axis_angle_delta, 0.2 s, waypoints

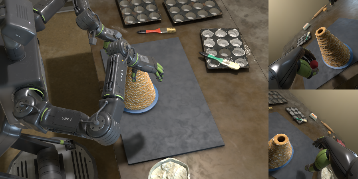R 491 -128 1092, 1 0 -100, 100 5 1, 78, tips 15 0 124, 21 94 126, 4 93 126, -13 94 122, -28 93 108. L 413 106 1008, 3 -1 -100, -99 10 -3, 27, tips 15 -26 124, 21 -68 125, 4 -68 126, -13 -62 122, -28 -64 109. Base. Camera 202 -1134 2288, 15 62 -77, 97 -23 0

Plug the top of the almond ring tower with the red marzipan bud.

right position: 0.3 -5.2 -0.1; rotation: -0.01 0.30 0.95 1.1; gripper: 7.8; thumb: 0.0 0.0 0.0; index: 0.0 0.0 0.0; middle: 0.0 0.1 0.0; little: 0.0 0.1 0.0
left position: 1.2 -1.7 3.9; gripper: 1.2; thumb: 0.0 -0.6 -0.1; index: 0.0 0.2 -0.1; middle: 0.0 0.3 -0.1; little: 0.0 0.0 0.0
base: 0.0 0.0 0.0
